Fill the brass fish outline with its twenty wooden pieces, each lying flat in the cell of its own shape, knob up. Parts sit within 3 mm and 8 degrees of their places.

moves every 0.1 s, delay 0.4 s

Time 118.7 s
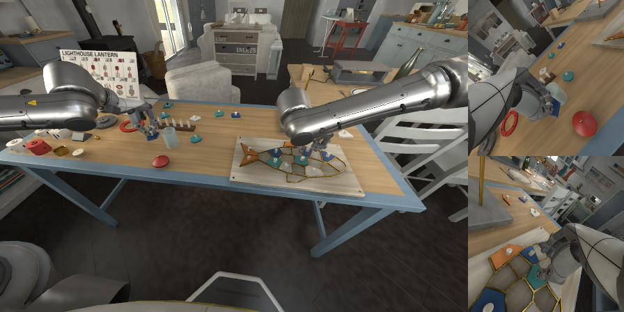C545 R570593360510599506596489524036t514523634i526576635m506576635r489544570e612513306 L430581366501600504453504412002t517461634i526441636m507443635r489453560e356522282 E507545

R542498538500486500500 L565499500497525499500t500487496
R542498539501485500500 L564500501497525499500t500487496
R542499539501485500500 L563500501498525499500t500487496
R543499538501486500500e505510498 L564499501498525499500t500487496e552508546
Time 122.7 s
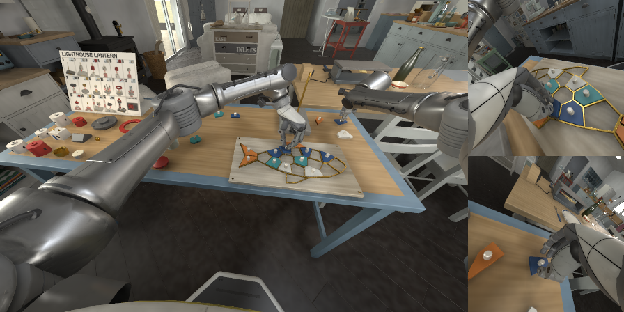C546 R636605424505600505550493586027t515529634i526572635m507572635r489543571e613540310 L551600367497599486418506557002t517461634i526441636m507443636r489453560e462550341 E507545

Rt501503500i500495500m500496500 L501500501501500499500t498488496
Rt501504500i500495500m500496500 L500501499503500496500t498488496
Rt501504500i500495500m500496500 L497502497505500495500t498488496
Rt501504500i500495500m500496500 L495502497506500494500t498488496
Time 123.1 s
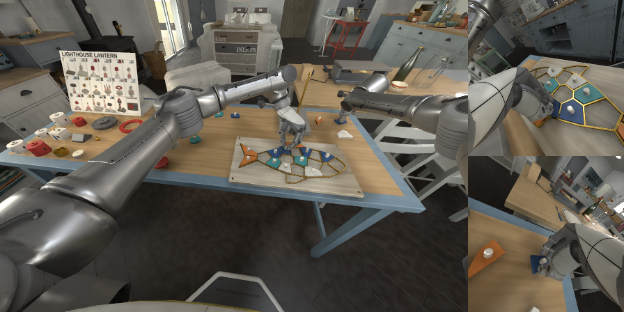C546 R636606424505600505550493586019t516532634i526567635m507567635r489543571e613541311 L551601367497599486418506558002t517461634i526441636m507443636r489453560e463551341 E507545

Rt501504500i500495500m500496500 L496501497505500495500t498488496
Rt501504500i500494500m500501500 L497500498503500497500t498488496
Rt501504500i499500500 L499500498t498488496
Rt500501500i499498499m500499500 Lt498488496
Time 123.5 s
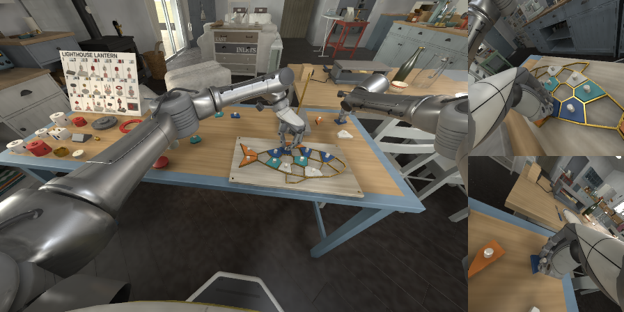C546 R636606424505600505550493586009t516536634i526561636m507562635r489543571e613541311 L551602367503600492419507558002t517461634i526441636m507443636r489453560e457553342 E507545

Rt500506498i498496498m499495499r500500499 Lt498488496
Rt501511496i498492497m499493498r500500497 L499499499t499493497i499505498m500503498
Rt501514495i498491497m499493497 Lt500499500i500501500m500501500
Rt501513495r500500497 L499498499t500501500i500499500m500499500
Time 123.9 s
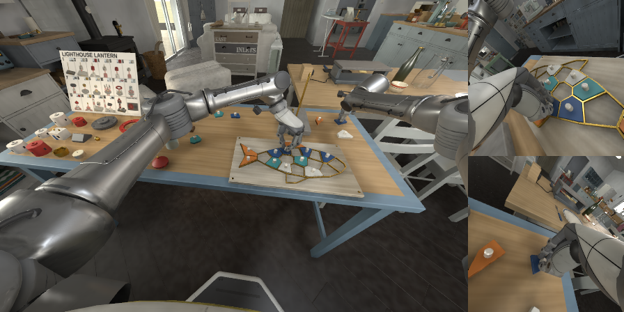C546 R636606424505600505550493586006t517539635i526559636m507563635r489543571e613541311 L551603367506600495419508558002t517461634i526441636m507444636r489453560e455553343 E507545

Rt501513495r500500497
Rt500511497i499493498r500500497 Li500499500m500499500
Rt500508497i499495498m500496498r500500497 Lt500501500i500499500m500498500
R499497498t500509497r500501497 L499496499t499504500i499496500m500495500
R499494498t500510497i498495498m500495498r500501497 L499492499t499508500i500489500m500487500r500502504
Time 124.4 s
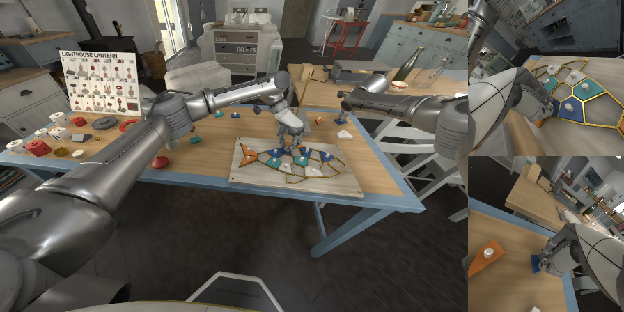C546 R636606424505600505550493586002t517540634i526557636m506560635r489543568e613541311 L551602367506600495419508558004t516462634i526441636m507443636r489453560e455553343 E507545

R496488496501499500500t500510497r500501497 L496488499500499500500t498510500i499488499m500485499r500503507e500492501
R491481490501496500500t500510497 L490483500500495500500t498511500i500488500m500486500r500503507
R486477482501492500500t500510497r500501498e518480483 L481481502500490500500r500501506
R478477473501488501500t500511496i498493497e524475476 L470484505500485501500t499503500i500497500r500500504
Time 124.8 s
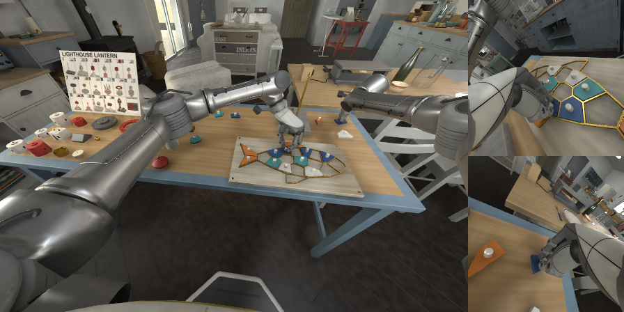C546 R636606424505600505550493586002t517540634i526557635m506560635r489544564e614540310 L551602367506600495419508558010t516465634i526437636m507439636r489453560e455552343 E507545

R471480465501484501500t500513496m500494497r500502499 L460491508500480501500r500500503
R465482458501480502500t500512496 L452494510500475501500t500499500
R461485453501477502500t500513496 L447497510500472501500t500499500e438486492
R458489451501476501500t500512496 L446498510500471501500t500499500
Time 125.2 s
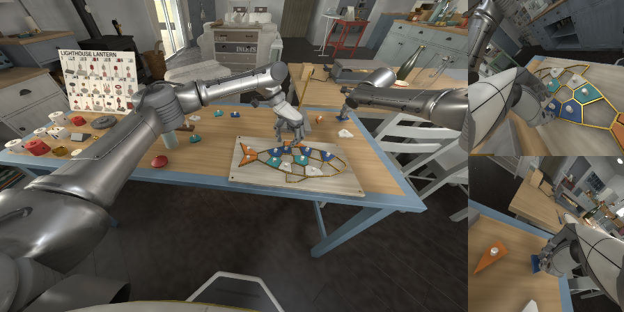C546 R631598419504600507542492590002t517540634i526557636m506560635r489545561e622531302 L545594368506600495413507549036t514476634i526424636m507424635r489457569e443546344 E507545

R458493451502476501500t500512496 L447499510500471501500
R458497451502476502500t500512496e516491468 L446500510500471501500
R458500451502476502500t500512496 L447500510500471500500
R457500451502476501500t500512496 L447500511501470500500
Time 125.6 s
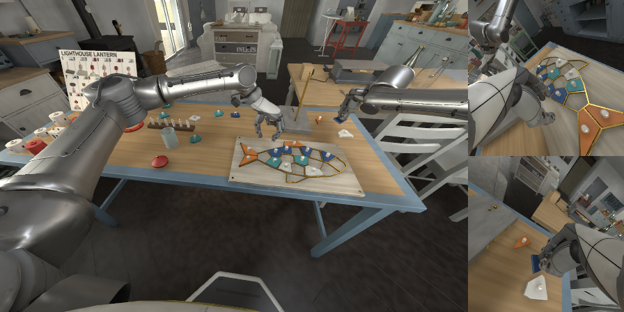C546 R619592404502599510518490598002t517540634i526557635m507560635r489547560e633525288 L528592372505600498402505519036t514476634i525424635m507423636r489457571e423542342 E507545

R459500453502477500500t499512496 L447500511501470500500
R464500457502479500500t499512496 L447499511501471500500
R469502463502482500500t499512496 L447500511501471500500
R475504471501486501500t499512496 L447500511500471500500
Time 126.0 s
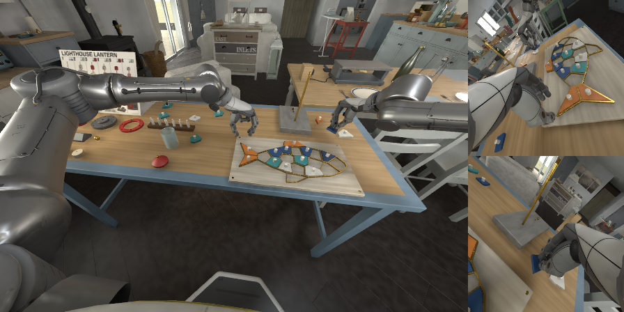C545 R601590384497599514484485598002t517540634i526557635m507560635r489547560e641521273 L505592377505600500403504475035t514475634i525424635m507423636r489457571e399536334 E507545

R481506479501490501500t499512496 L449500510500472500500e477500480
R488510487500493500500t499512496 L453502509501474500500e480502482
R493513492500496500500t499512496 L460505508501478500500e485504486
R497512497t499512496 L469508507501483500500
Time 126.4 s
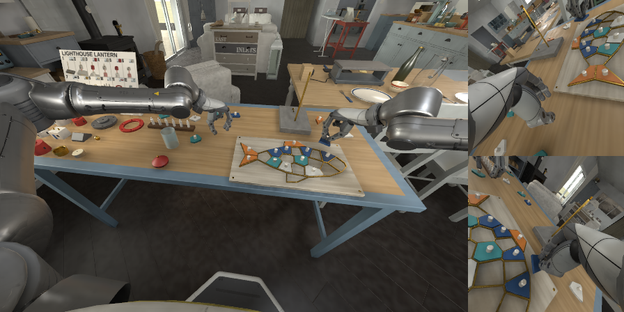C545 R586590366494598517455482588002t517540634i526557635m507560635r489547560e645521263 L482592383504600503424506436035t514475634i525424635m507423636r489457571e382536323 E507545

R499510499t499512496 L478511504500487500500
R500506499t499512496 L486512502500492500500
R500503499t499512496 L492512501501496501500
R500500499t499512496 L496509500
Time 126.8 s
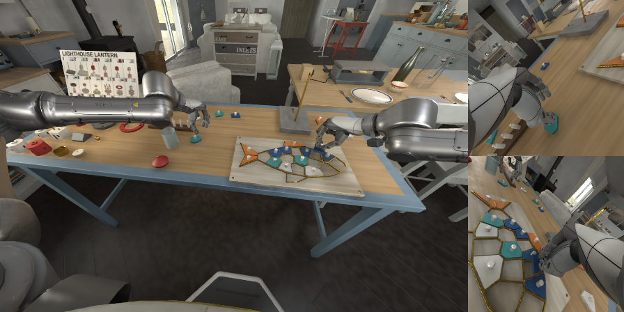C545 R580594360492598518446481582002t517540634i526557635m507560635r489547560e646523262 L462593387504600506453507412035t514475634i525424635m507423636r489457571e373537314 E507545

Rt499512496 L499506499500499500500
Rt498512496
Rt498512496
Rt498512496
